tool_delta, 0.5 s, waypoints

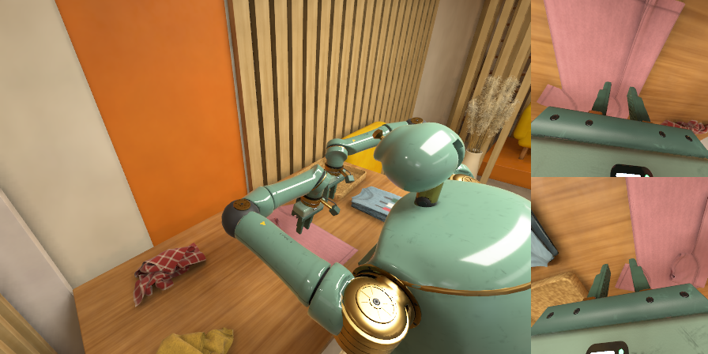R 220 590 829, -8 100 1, -74 -6 -67, 34. L 95 596 664, -17 98 7, -75 -9 -66, 30. Base. Camera 1477, -3 50 87, 100 6 0

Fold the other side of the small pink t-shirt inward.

R406476539506494499500 L582434506507513499500 B500500500
